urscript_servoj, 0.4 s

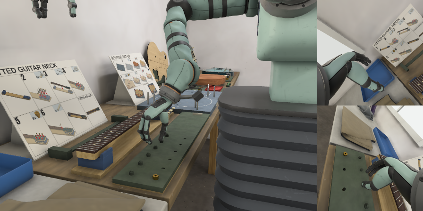R joints 92 8 -115 102 42 -56 119, 320 119 63, 0 0 -100, 69 72 0, 23, tips 12 22 104, 20 57 105, 6 57 105. L joints 78 76 -55 110 101 -94 82, 501 256 389, 0 0 -100, -100 0 0, 70, tips 12 2 105, 18 -80 105, 3 -81 105. Torso joints 385. Base. Camera 77 774 329, 32 -92 -24, -94 -33 0
servoj([1.6099, 0.1379, -2.0085, 1.7733, 0.7367, -0.9687, 2.0803]) # right
rq_move(182) # right
set_thumb([0.012, 0.022, 0.104]) # right
set_index([0.020, 0.057, 0.105]) # right
set_middle([0.006, 0.057, 0.105]) # right
servoj([1.3599, 1.3194, -0.9550, 1.9215, 1.7689, -1.6430, 1.4292]) # left
rq_move(34) # left
set_thumb([0.012, 0.002, 0.105]) # left
set_index([0.018, -0.080, 0.105]) # left
set_middle([0.003, -0.081, 0.105]) # left
set_torso([0.385])
set_base([0.000, 0.000, 0.0000])

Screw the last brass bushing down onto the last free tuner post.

servoj([1.5884, -0.0489, -1.9573, 1.5740, 0.8044, -0.8961, 1.9153]) # right
rq_move(181) # right
set_thumb([0.012, 0.021, 0.104]) # right
set_middle([0.006, 0.057, 0.106]) # right
servoj([1.3635, 1.3178, -0.9553, 1.9204, 1.7714, -1.6459, 1.4307]) # left
set_index([0.017, -0.080, 0.105]) # left
set_torso([0.384])
set_base([0.000, 0.000, -0.0001])
